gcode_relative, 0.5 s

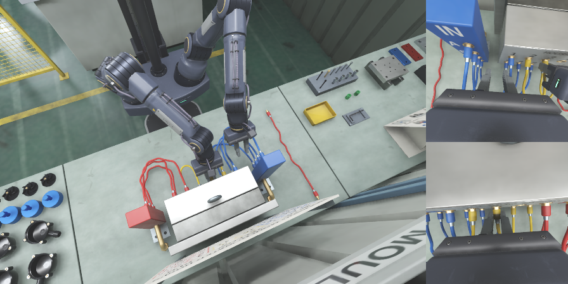R 633 26 152, 39 1 -92, 0 -100 0, 15. L 596 177 207, 50 0 -87, 0 -100 0, 26. Base. Camera 819 -55 1019, -35 16 -92, 39 92 1

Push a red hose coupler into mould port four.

T1 G91 G1 X-1.7 Y0.0 Z2.9 A0.0 B0.0 C0.0 S26.1
T2 G91 G1 X-0.2 Y0.0 Z0.1
M100 (base) -0.4 0.0 0.0
